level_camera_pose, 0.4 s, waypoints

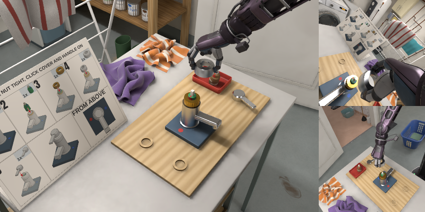R 133 577 730, 0 100 0, -95 0 32, 49, tips 13 9 105, 20 70 106, 6 71 106, -9 35 47, -18 35 43. Base. Camera 1683, 1 71 71, 100 -1 0
R533644433500600500405500532049t500500500i500500500m500500500r500500500l500500500 B500500500

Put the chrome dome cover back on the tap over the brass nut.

R527652431500600500405500532034t501522497i499489499m500489498
